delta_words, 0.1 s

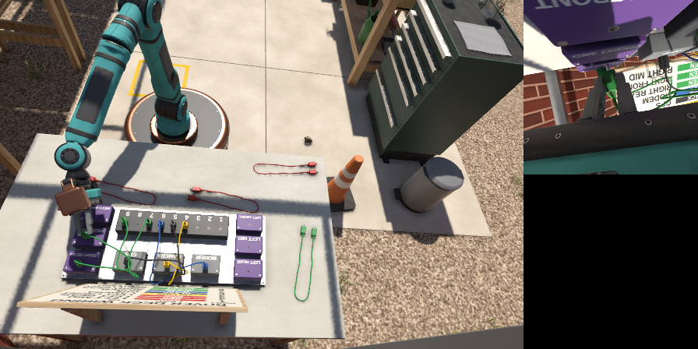R -397 963 347, 22 50 -84, 97 0 26, 16. Camera 1889, 12 85 52, 99 -14 0

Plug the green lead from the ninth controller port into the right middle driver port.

R down 2 near 1 tipaway 0 close 16
